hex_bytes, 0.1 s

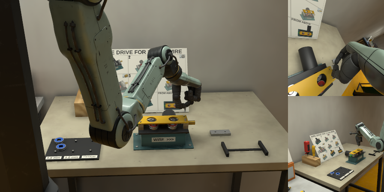R 158 566 1123, 10 99 -10, 79 -1 62, 0, tips 22 43 129, 25 64 131, 8 54 78, -13 50 69. Base. Camera 699, 0 42 91, 100 1 0

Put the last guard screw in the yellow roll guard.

8867187B3800800800FFF800800800800800800800800800800800800800800800
